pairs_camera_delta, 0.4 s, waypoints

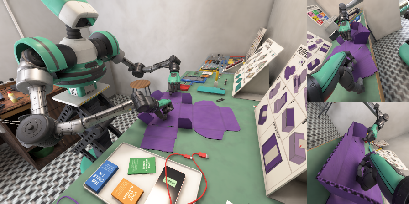R 68 77 667, 50 73 46, 30 -65 70, 0, tips 15 45 102, 19 55 104, 6 45 63, -10 43 56, -22 42 51. L 114 -49 869, 5 93 37, 20 -37 91, 33, tips 15 -13 108, 16 -78 108, 6 -43 74, -10 -41 66, -21 -39 60. Base. Camera 395, -8 -87 -49

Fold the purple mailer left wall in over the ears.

R: position x=-1 y=+17 z=+11 rotation rx=+0.0 ry=-0.6 rz=+0.7 thumb thumb_x=+5 thumb_y=+12 thumb_z=-7 index index_x=+3 index_y=-13 index_z=-7 middle middle_x=+0 middle_y=+0 middle_z=+1 ring ring_x=+0 ring_y=+0 ring_z=+0 little little_x=+0 little_y=+0 little_z=+0 | L: position x=-12 y=-25 z=-42 rotation rx=-9.2 ry=-0.2 rz=+1.9 grip=-6 thumb thumb_x=+1 thumb_y=-6 thumb_z=-2 index index_x=+0 index_y=+1 index_z=+0 middle middle_x=+0 middle_y=+0 middle_z=+0 ring ring_x=+0 ring_y=+0 ring_z=-1 little little_x=+0 little_y=+0 little_z=+0 | base forward=+0 left=+0 turn_left=+0.0
